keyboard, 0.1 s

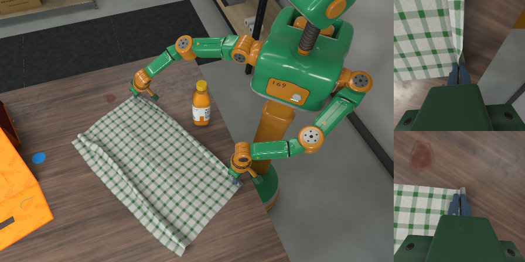R -283 1026 829, -32 89 33, 69 -1 72, 3. L 148 1023 410, 2 100 0, 70 -1 72, 3. Camera 1043, 0 85 52, 100 0 0

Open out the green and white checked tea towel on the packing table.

R> w1 z11 L> r1 w1 z9
